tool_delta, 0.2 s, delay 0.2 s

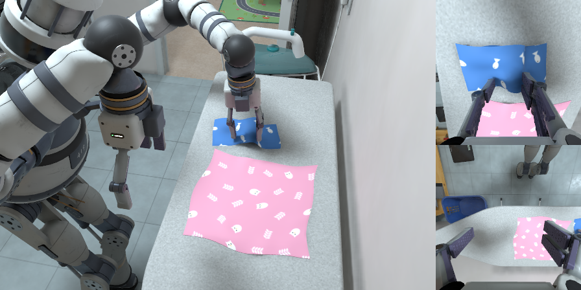R -125 456 423, 0 100 0, 19 0 98, 120. L 72 642 748, 11 99 1, 99 -11 -8, 52. Camera 1558, 0 68 73, 100 0 0

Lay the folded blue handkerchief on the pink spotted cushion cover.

R500500500 L499500515510500500500
